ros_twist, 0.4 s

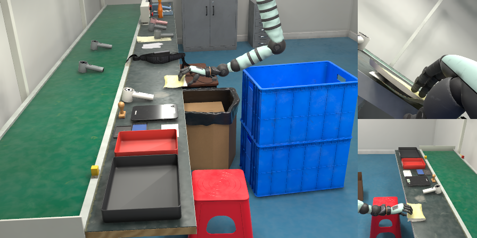R 401 -2 11, 75 0 -66, 66 0 75, 36, tips 15 20 124, 23 71 126, 5 72 125, -13 71 122, -34 74 109. Base. Camera 463 2209 792, -1 -91 -42, -100 3 -4

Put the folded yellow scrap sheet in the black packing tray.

twist: {linear: {x: 0.000, y: 0.000, z: 0.000}, angular: {x: 0.00, y: 0.00, z: 0.00}}
gripper: {position: 0.022}
thumb: {thumb_x: 0.000, thumb_y: 0.012, thumb_z: 0.000}
index: {index_x: -0.002, index_y: -0.020, index_z: 0.000}
middle: {middle_x: 0.000, middle_y: -0.016, middle_z: 0.000}
ring: {ring_x: 0.004, ring_y: -0.019, ring_z: 0.000}
little: {little_x: 0.004, little_y: -0.017, little_z: 0.000}
cmd_vel: {linear: {x: 0.000, y: 0.000}, angular: {z: 0.000}}
